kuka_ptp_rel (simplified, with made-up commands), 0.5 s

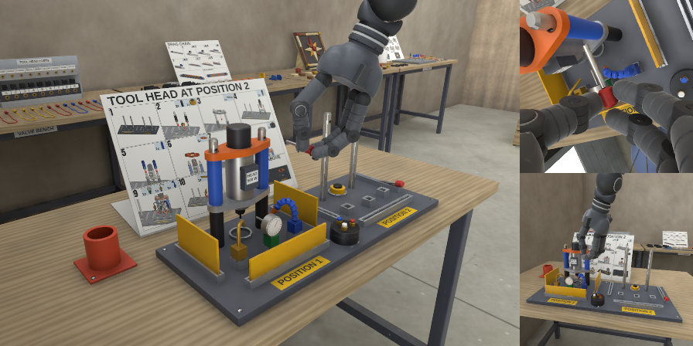R joints 105 50 -108 121 -54 2 -88, 706 -129 1009, 19 39 -90, -30 -85 -43, 4, tips 0 -14 176, 15 15 178, -15 10 176. Torso joints 713. Base. Camera 180 291 1213, 80 -48 -36, -51 -86 0

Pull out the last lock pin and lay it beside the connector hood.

PTP_REL {A1 -1.69, A2 -3.66, A3 -5.98, A4 -9.14, A5 -8.43, A6 4.12, A7 -7.49}
GRIP(0.0)
SET_thumb({thumb_x 0.0, thumb_y -1.3, thumb_z 0.1})
SET_index({index_x 0.0, index_y 0.8, index_z -0.1})
SET_middle({middle_x 0.0, middle_y 1.1, middle_z -0.1})
SET_torso({t1 -0.9})
SET_base({forward 0.0, left 0.0, turn_left 0.07})
